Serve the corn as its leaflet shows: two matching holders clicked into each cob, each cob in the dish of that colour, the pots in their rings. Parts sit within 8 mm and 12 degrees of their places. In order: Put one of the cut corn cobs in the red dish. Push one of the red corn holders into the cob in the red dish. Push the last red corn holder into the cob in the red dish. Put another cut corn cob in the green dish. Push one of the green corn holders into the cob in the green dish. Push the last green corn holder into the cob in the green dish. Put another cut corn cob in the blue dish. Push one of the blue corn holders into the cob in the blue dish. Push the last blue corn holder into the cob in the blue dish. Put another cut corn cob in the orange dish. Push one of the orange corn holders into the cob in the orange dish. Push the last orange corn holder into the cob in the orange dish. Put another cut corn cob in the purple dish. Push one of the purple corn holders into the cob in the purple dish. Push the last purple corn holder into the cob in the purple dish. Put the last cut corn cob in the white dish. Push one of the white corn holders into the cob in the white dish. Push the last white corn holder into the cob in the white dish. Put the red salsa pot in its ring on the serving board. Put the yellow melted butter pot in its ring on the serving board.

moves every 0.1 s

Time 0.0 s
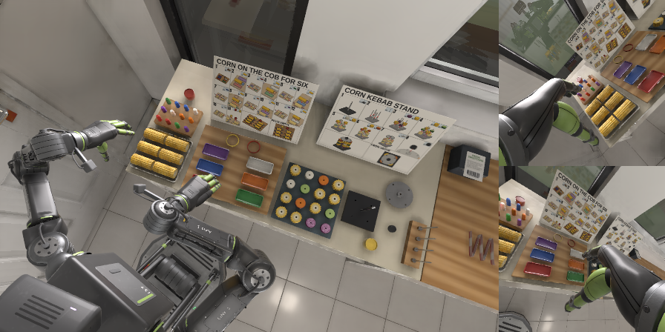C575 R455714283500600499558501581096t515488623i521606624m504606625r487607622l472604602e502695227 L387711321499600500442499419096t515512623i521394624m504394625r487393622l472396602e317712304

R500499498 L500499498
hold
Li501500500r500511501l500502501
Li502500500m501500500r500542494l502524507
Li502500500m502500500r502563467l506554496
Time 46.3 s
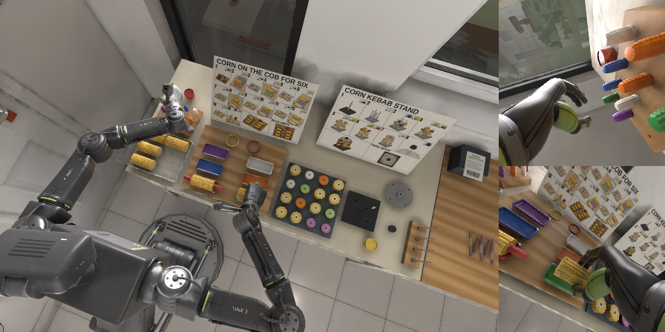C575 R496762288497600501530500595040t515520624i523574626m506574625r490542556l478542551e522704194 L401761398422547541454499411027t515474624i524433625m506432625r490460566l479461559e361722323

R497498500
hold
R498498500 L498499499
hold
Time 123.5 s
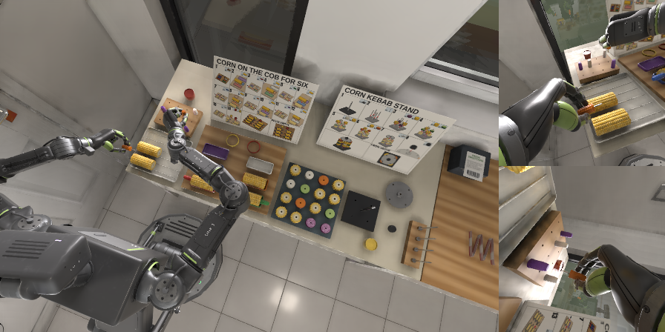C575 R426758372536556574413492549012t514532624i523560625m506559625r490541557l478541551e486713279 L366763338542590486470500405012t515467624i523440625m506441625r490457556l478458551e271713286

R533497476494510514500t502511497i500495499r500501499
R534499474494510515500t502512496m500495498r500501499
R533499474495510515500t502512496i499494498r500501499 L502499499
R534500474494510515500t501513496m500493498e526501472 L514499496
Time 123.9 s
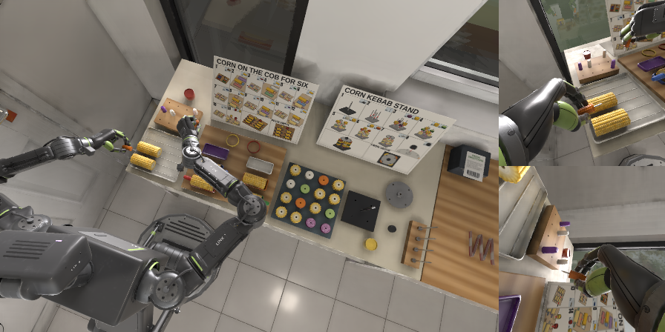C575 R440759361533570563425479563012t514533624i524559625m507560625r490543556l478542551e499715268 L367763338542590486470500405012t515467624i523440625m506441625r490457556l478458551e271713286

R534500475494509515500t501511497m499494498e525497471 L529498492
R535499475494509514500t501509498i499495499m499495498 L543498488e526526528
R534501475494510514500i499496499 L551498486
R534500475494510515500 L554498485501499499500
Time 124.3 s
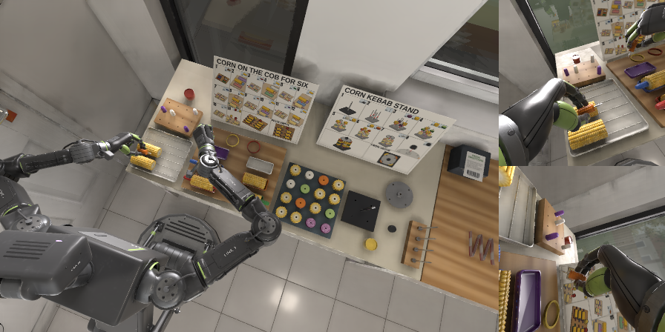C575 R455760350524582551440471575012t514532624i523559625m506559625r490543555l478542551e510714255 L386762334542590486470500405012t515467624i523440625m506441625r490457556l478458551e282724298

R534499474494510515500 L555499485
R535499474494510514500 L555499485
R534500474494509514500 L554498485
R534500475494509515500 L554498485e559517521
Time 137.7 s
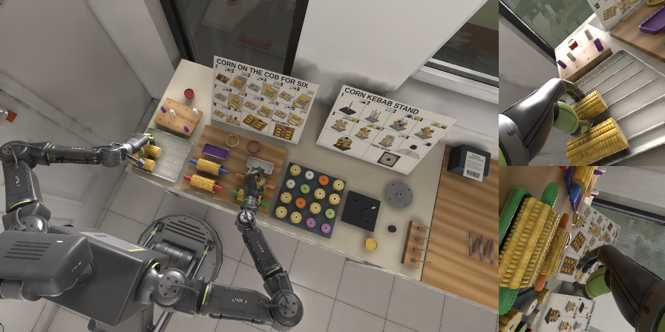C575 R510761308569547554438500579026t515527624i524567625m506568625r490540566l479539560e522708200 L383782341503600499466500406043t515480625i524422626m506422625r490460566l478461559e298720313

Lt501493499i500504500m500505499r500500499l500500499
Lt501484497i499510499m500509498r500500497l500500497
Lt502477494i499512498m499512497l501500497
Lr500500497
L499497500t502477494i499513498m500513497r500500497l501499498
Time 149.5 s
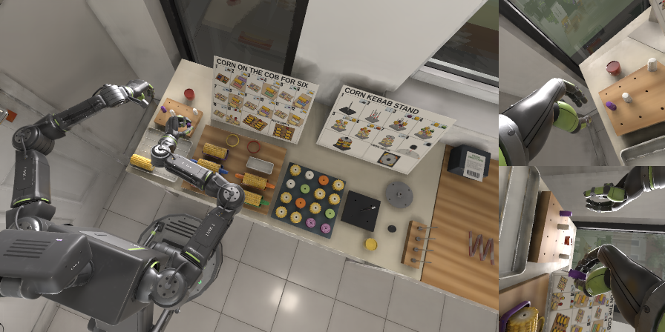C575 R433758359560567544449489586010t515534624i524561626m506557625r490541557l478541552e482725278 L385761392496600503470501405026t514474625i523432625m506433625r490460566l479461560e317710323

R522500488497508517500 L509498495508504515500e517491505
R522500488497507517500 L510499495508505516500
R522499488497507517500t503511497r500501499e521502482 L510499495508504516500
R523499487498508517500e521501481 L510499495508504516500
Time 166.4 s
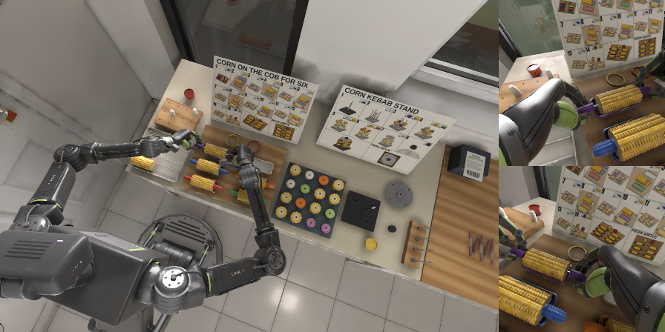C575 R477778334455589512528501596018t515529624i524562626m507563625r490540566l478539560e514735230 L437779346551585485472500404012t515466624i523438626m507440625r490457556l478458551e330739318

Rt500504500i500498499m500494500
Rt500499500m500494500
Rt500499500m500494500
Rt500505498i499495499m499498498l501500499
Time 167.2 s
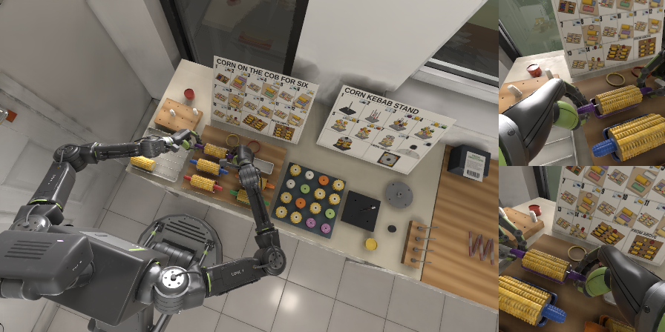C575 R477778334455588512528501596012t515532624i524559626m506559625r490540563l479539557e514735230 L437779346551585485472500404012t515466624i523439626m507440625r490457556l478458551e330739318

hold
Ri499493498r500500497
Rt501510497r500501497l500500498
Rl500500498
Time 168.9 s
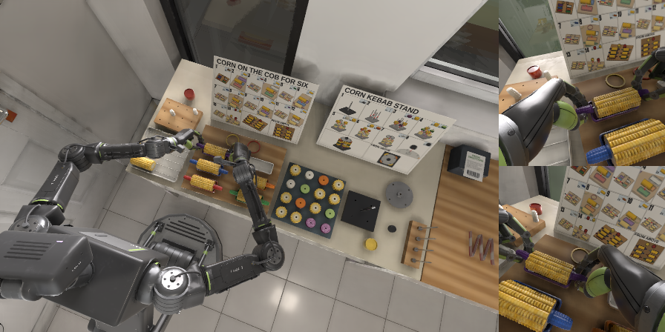C575 R474778336459590511528501596010t511532624i523556625m505557625r490543556l478542551e513735234 L440779347548587487474500403010t511466624i523441625m507441625r490457556l478458551e335739318

hold
hold
R493500500 L503499495
R497500499t505523492i498490496m500491495 L498499496t505478492i499509497m499510496e496498501
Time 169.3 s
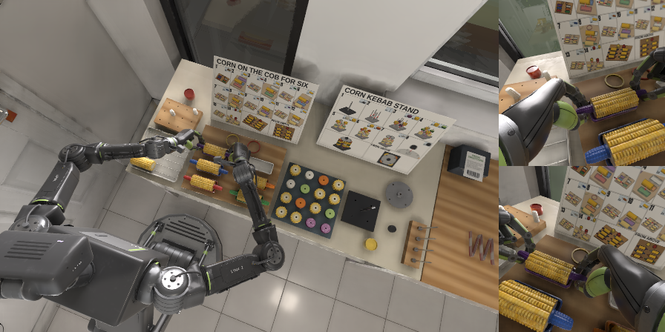C575 R474778336458590511528501596010t512532624i523556625m505557625r490543556l478542551e513735234 L440779347549586487474500403010t512466624i523441625m507441625r490457556l478458550e335739318

R498500498t501508498i499496499m500497499 L498499497t501492498i500503499m499504499e496497501
R499500498t499499500i500501500m500501500 L498499498t499501500i500499500m500499500
Rt499497500i500503500m500503500 L498500499t499503500i499497500m500497500
Rt499495500i500505500m500505500 Lt499504500i499495500m501495500
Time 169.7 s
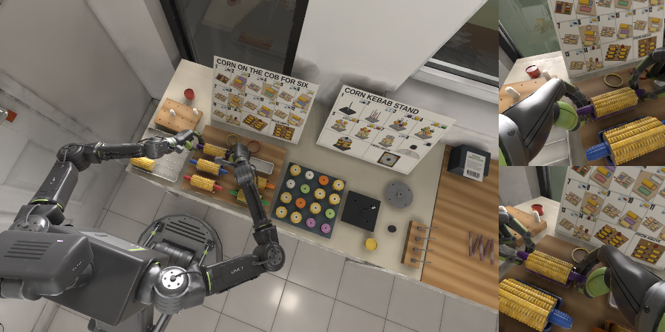C575 R474778335457590511527501596015t512529624i523559625m505560625r490543556l478542551e513735233 L440779346549586486473500404016t512469625i523438625m507439625r490457556l478458550e334738318

Rt501493500i500511500m500510500r500498504l500499504 Lt501508499i500491500m500491500r500502503l500501503
Rt502495500i501510500m501508500r500499503l500499503 Lt502506499i501494500m500494500r500501503
Rt503499500i501506500r500498507l501498506 Lt503504500i501497500r500502506l501502506
R499496500r500499504l501499503 L499496500r500501503l500501503
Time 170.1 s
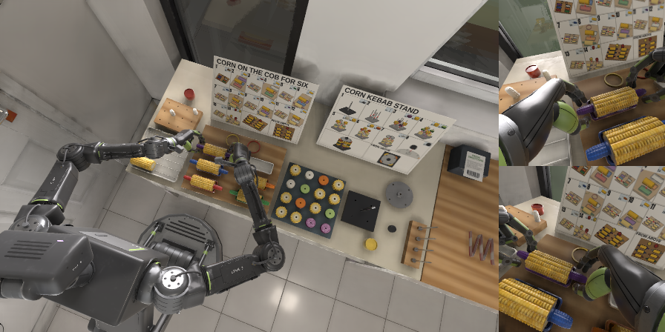C575 R474778335457590511527501596030t514524624i524569625m506568625r490541561l478540556e513735233 L440779346549586486473500404029t514475624i524431625m507432625r490459561l478460555e334738318

R499486500r500500504l500500503 L499487500
R497476499r500500502l500500502 L497477501t501499500r500500502l500500502
R489469499500500499500r500500502 L490470505501501501500
R477468498499501498500t500498500i500502500m500502500r500500502 L481471511502501502500r500500502
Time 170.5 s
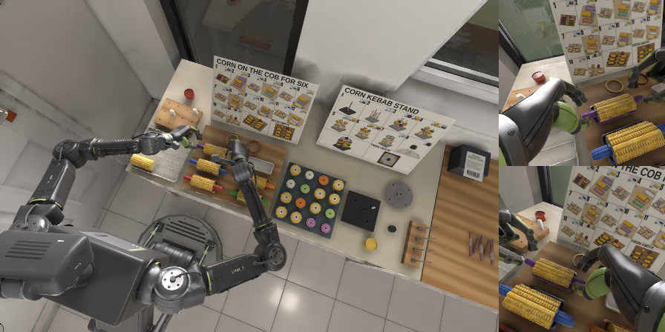C575 R471768335458590511527501596029t515525624i524569625m506569625r490541564l478540558e514733234 L437769348548587487472501404028t515475624i524432625m507432625r490459563l478461557e332734320

R461475498498501496500r500500502l501500501 L470480520503502504500r500500502l501500502e478480506
R450483498498501494500t500497500i500503500m500503500r500499501 L461489527504502506500t500499500i500499500r500501503e471481503
R444488497498501493500r500499501 L456493531505503507500t500495499i500501500m499502499r500501501e470483500
R443491497498501493500t501497500i500503500m500503500l500500501 L455495531505503507500t500499500i500499500m499500500r500501501e470484498
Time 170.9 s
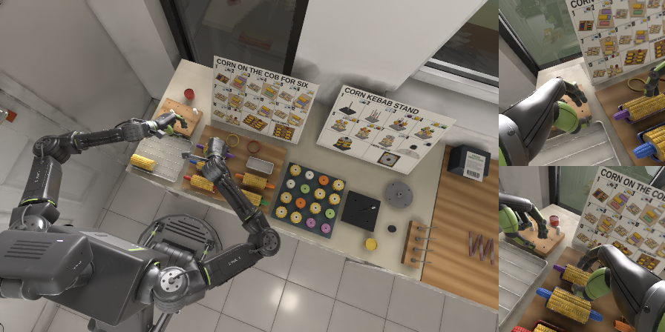C575 R450761333467594509529501596035t514522624i524572625m506572625r490540566l479540559e509733245 L420765359540591491469504405025t515472624i524432625m506433625r490460565l479461559e321726321

R442496496497501493500 L455496531505502507500t500495499i500502500m500502500e472485497
R442498496497501494500t500497500i500503500m500503500 L455496531505502507500t500501500i500499500m500499500r500500501e473487495
R443499496498501494500t500498500 L455495531505503507500t500497500i500502500m500501500r500499500e475488494
R443499496498501493500t500497500i500503500m500503500 L455495531506503507500t500503501i500500501m500499501e478488494
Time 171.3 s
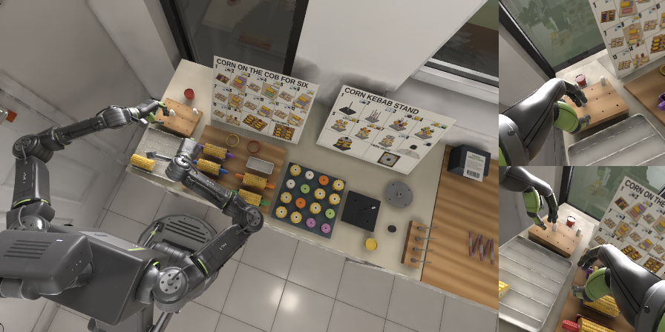C575 R426761331476597507531501595041t515519624i524575625m506575625r490540566l478539560e495736262 L399764373530595496465507407023t515471624i524432625m506433625r490460566l479461559e309720319

R442500496498501493500 L455495531506502507500
R442500496498501493500t500497500i500503500m500503500e451497538 L456495530505502506500
R444502496498501493500e449496533 L457496529505503507500r500500501
R445504496498501493500t500497500i500503500m500503500e446496528 L457495530505503507500
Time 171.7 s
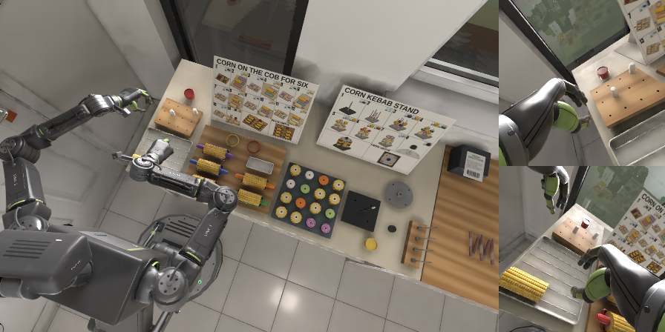C575 R402762329487599504532500595047t515516624i524578625m506578625r490540566l479539560e474735278 L379762386520598502460510409027t515474624i524432626m506432626r490459566l479461559e301716316

R444507495498500494500e446489525 L456494531505503507500
R448509495498501494500t500497500i500502500m500502500e451478523 L458496528505502507500
R459507496498501495500e460477517 L467496522505502506500
R471505497499500497500e470482511 L476497516503501504500
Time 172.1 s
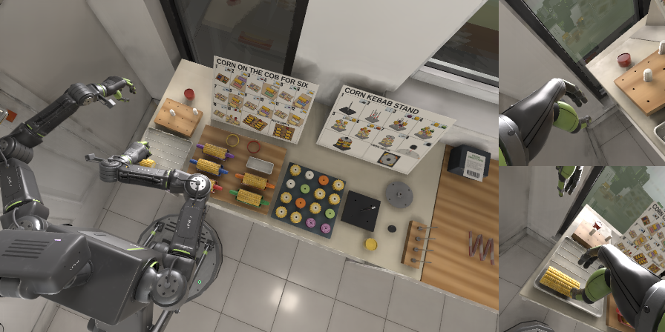C575 R381766327496600501533500594052t515513624i524580625m506580625r490540566l479539560e452728287 L362761397511599508456512411027t515474625i524432626m506432626r490459566l479461559e298714314

R483502498499500499500e482487506 L487497509502501502500
R492500499e490490504 L494498504
R497499499500500500500 L498498501501500501500
hold
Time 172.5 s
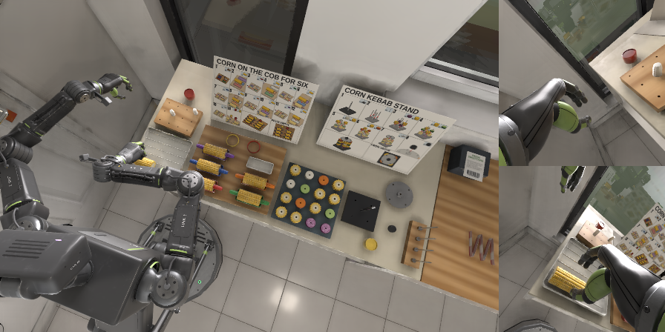C575 R378766327497600501533500594052t515513624i524580625m506580625r490540566l479539560e447724289 L359761400510599509455513411027t515474625i524432626m506432626r490459566l479461559e298713314

hold
hold
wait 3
R502499498 L502498498
R503500498
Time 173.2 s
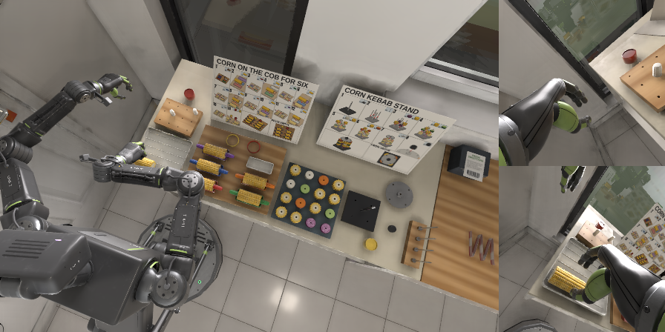C575 R378766327497600501533500594052t515513624i524580625m506580625r490540566l479539560e448724289 L359761399510599509455513411027t515474625i524432626m506432626r490459566l479461559e298713314

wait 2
R500498499
hold
R501505497
R503518495
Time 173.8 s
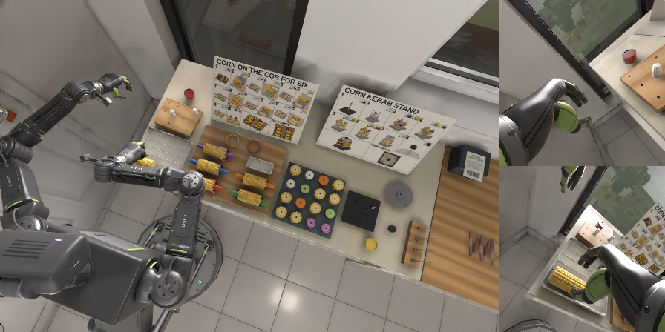C575 R379767326497600501533500594052t515513624i524580625m506580625r490540566l479539560e448724289 L359761399510599509455513411027t515474625i524432626m506432626r490459566l479461559e298713314

R504526495501499501500
R502526496
R501522498500500500500
R501517499
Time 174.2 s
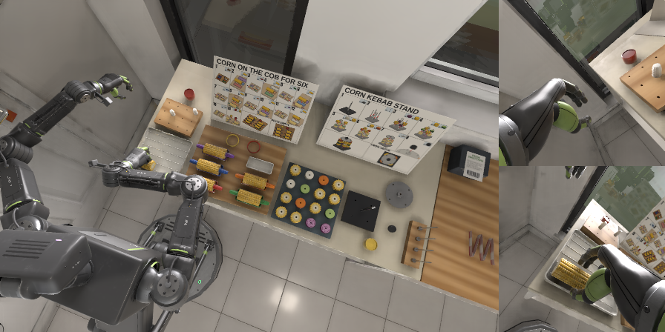C575 R379778325497600501533500594052t515513624i524580625m506580625r490540566l479539560e449730287 L359761399510599509455513411027t515474625i524432626m506432626r490459566l479461559e298713314

R501512499
R501508499
R501504499t500506500i500495500m500495500
hold
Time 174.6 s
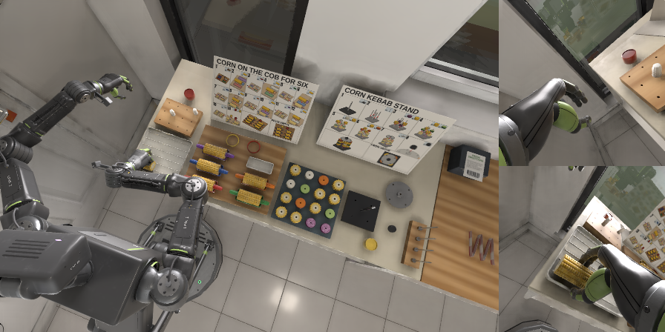C575 R379783325497600501533500594051t515514624i524579625m506579625r490540566l479539560e449733286 L359761399510599509455513411027t515474625i524432626m506432626r490459566l479461559e298713314

R500500499i500495500
Rt500505500i499500500m500501500
Rt501500500m500500501 L501499499
Rt501506499i500497499m500497499r500500499l500500499
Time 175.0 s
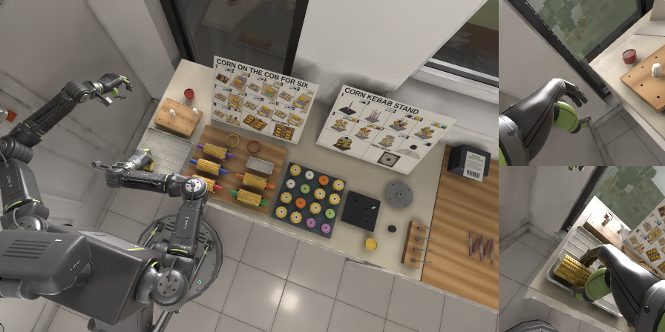C575 R379783325497600501533500594045t514517625i523577625m506578625r490540566l479539560e449733286 L359761399510599509455513411027t515474625i524432626m506432626r490459566l479461559e298713314

Rt501514497i500492499m500492498r500500497l500500498
Rt502522495i499489498m500489497l501500497
R501500499t502523495i499490499r500500497
R501495499t502524495i499489499m500491498r500500497l501501498 L504498497502501502500
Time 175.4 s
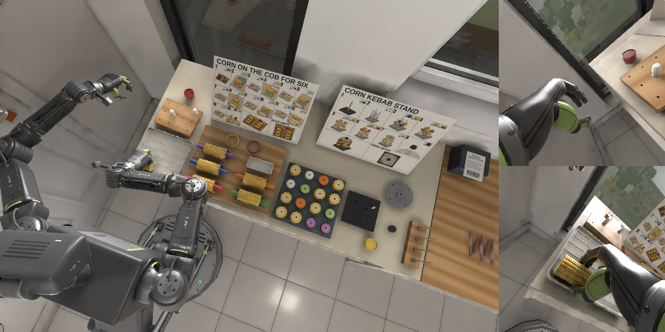C575 R379783325496600501533500594040t515518624i523574625m506573624r490540563l479540557e449733286 L359761399510599509455513411027t515474625i524432626m506432626r490459566l479461559e298713314

R501486499r500500497l501500498 L511498495504502505500
R503474500i499489498m499490498r500500497l500500498 L518498492507503509500
R505463499r500500497l500500498 L523498489509504512500
R515461498e514473507 L525498488510505513500
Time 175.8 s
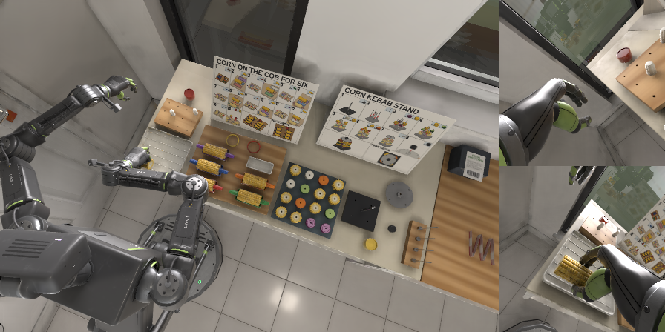C575 R381773326497600501533500594039t515520624i523574626m506574625r490540560l479540554e450729287 L366761397498598518450514415027t515474625i524432626m506432626r490459566l479461559e300713316

R528468497m500490497r500501497l500501498e527470505 L526499488511505514500
R541478498e541472499 L526499489511505514500
R550484498e549478492 L526499488510505514500
R555487497500499500500r500501499l500501498e552485485 L526498488510505513500
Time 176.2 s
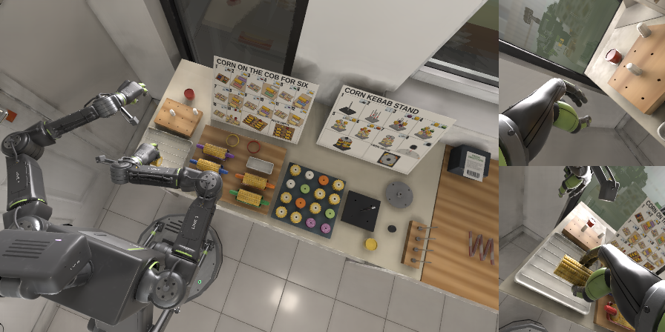C575 R397763325497600502533500594039t515520624i523574625m506574625r490541557l478541552e467717287 L376761394480592533440515421027t515474625i524432626m506432626r490459566l479461559e307714319

R555490496e552493479 L526500488511505513500
R555492497e549495475 L525500488511505514500
R556494497r499502499e548493471 L525500488510505514500
R556495497e545497467 L525500488510505513500
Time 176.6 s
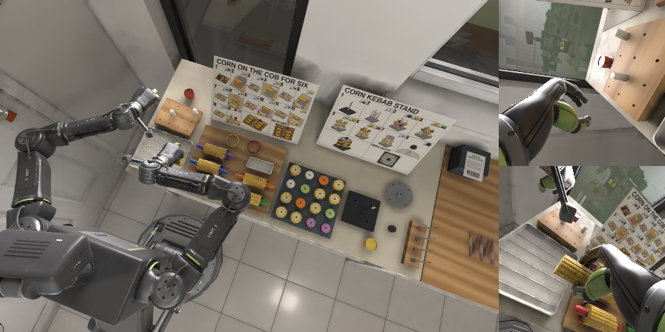C575 R421760325497600501532500595039t515520624i523574625m506574625r490542556l478542551e488714277 L386761390465580548431513428027t515474625i524432626m506432626r490459566l479461559e317715323

R556496497e543500463 L525500488511505513500
R556497497500499500500e538499461 L525500489511505514500
R557497497 L525500489510505514500
R557496497 L524500489510505514500
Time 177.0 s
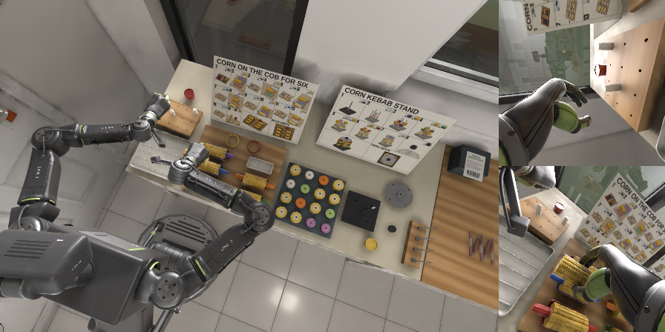C575 R445759325496600501531500595039t515520624i523574625m506574625r490543556l478542551e506713260 L397761387454563562424508436027t515474625i524432626m506432626r490459566l479461559e328716325

R555497496 L523501488511505513500
R555497497500500499500 L520501489510505512500e526500501
R555498497 L515501492507503509500
R556499498 L510500495504502506500
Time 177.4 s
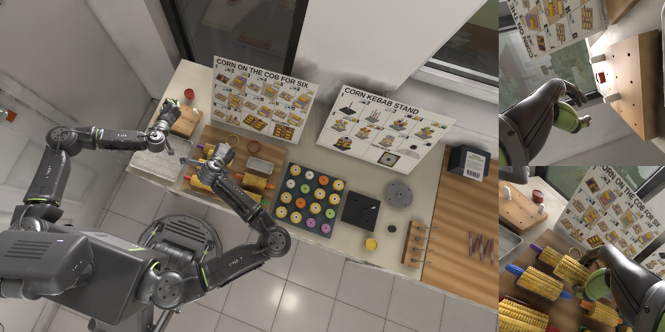C575 R470759325497600501531500595039t515520624i523574625m506574625r490543556l478542551e516711243 L406761383448545573419502441027t515474625i524432626m506432626r490459566l479461559e339716326

R555501497500499500500 L505500497502502503500
R554502497e509493471 L501499498501501501500
R553504497 L499499499
R548504498
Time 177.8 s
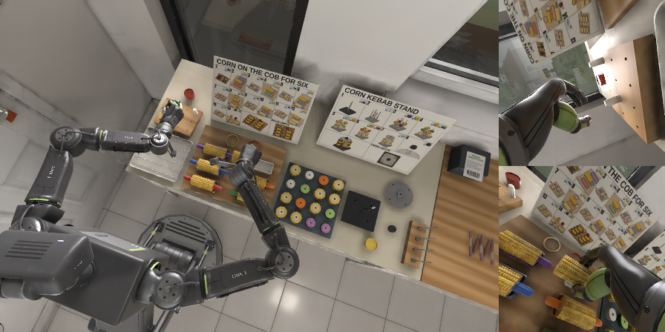C575 R494760325496600501530500595039t515520624i523574625m506574625r490543556l478542551e521709230 L408761383448542574418500443027t515474625i524432626m506432626r490459566l479461559e341717326

R537504498 L499499500500500500500
R525501498
R514499498
R506499499501500499500
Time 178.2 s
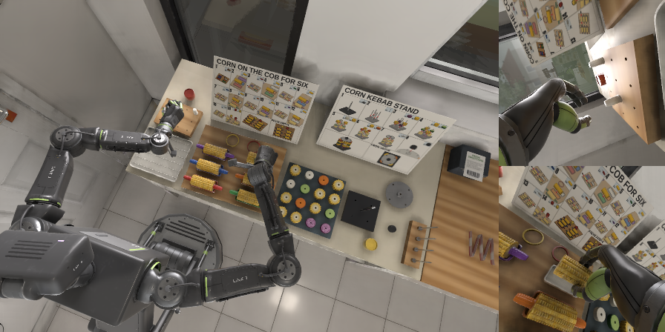C575 R507762325496600501530500595039t515520624i523574625m506574625r490543556l478542551e522709226 L408761383448542574418500443027t515474625i524432626m506432626r490459566l479461559e341717326

hold
hold
hold
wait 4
R497497500 L497499500
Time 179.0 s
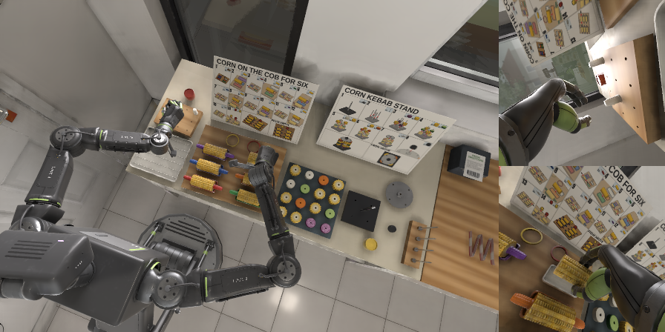C575 R507762325497600502530499595039t515520624i523574625m506574625r490543556l478542551e522710226 L408761383448542574418500443027t515474625i524432626m506432626r490459566l479461559e341717326

R496497500
hold
hold
hold
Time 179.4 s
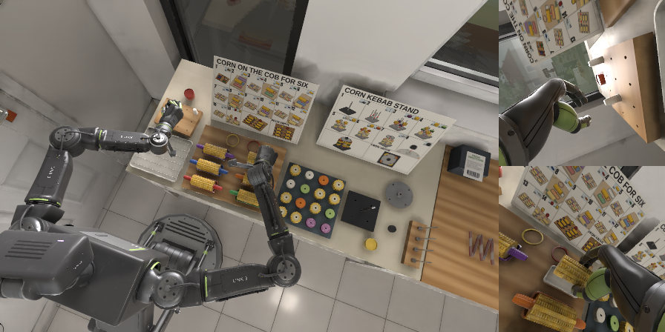C575 R506762325497600502530499595039t515520624i523574625m506574625r490543556l478542551e522710226 L407761383448542574418500443027t515474625i524432626m506432626r490459566l479461559e340717326

R500510499t501520496 L497512501
R500522499499499500500t501518496i500491498m500492497 L495525502
R500527499t501516497i500492498m500492498 L496528501
R500523499t501515497m500493498 L498524500
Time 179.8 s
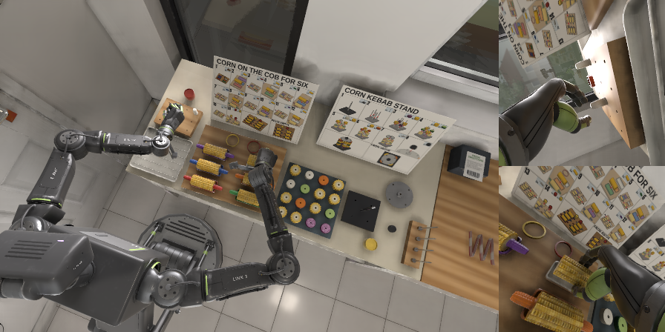C575 R507772325497600501529500596039t514519624i524574625m507574625r490543556l478542551e521712227 L406771384448542574418500443027t515474625i524432626m506432626r490459566l479461559e341721325

R499519499t501514497i499493498m499494498 L499519499e504509497
R498514499i499493499 L499514499e505505498
R499509499i499494499 L499509499
R499505500t501513498m500494499 L499506499t500495500i500507500m500506500
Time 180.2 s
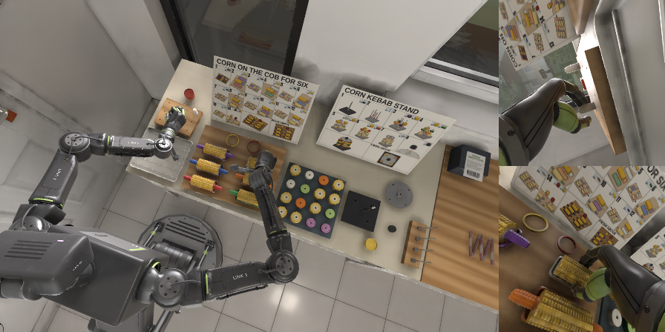C575 R507778325496600501529500596040t514519624i524574625m506574625r490543556l478542551e521715227 L406777383448542574418500443026t515474625i524432626m506432626r490459566l479461559e342724324

R499502500 L499503500
Lt500495500i500508500m500506500
Rt501512498 Lt500495500i500505500m500506500
Lt500495500i500502499m500506499
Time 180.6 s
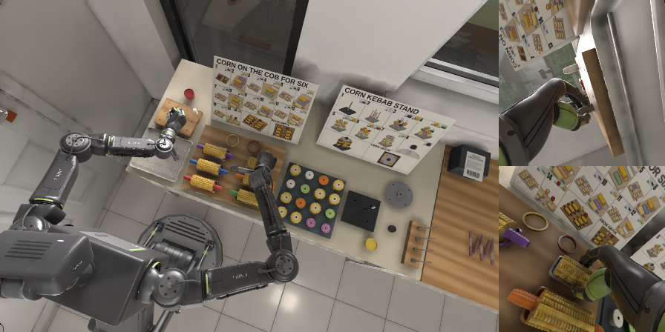C575 R507779325496600501529500596040t514519624i524574625m506574625r490543556l478542551e521715227 L406778384448542574418500443014t515468625i524439627m506439626r490459566l479461559e343725324

Lt500499500i500505499m500502499
Lt500494498i499507498m500503498r500500499
Lt501489496i498509497m500505497r500500497l500500498
Lt501486495i498509497m500506497
